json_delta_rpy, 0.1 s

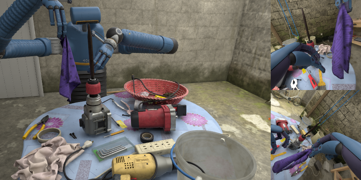R 864 -136 1095, 19 6 -98, 95 25 20, 0, tips 14 33 144, 23 45 143, 6 45 143, -9 36 58. L 854 -20 934, 17 -58 -80, -98 1 -21, 36, tips 15 -16 144, 23 -67 142, 6 -67 142, -9 -32 70. Camera 1753 -85 1203, -88 28 -38, 28 96 4

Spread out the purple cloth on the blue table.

{}
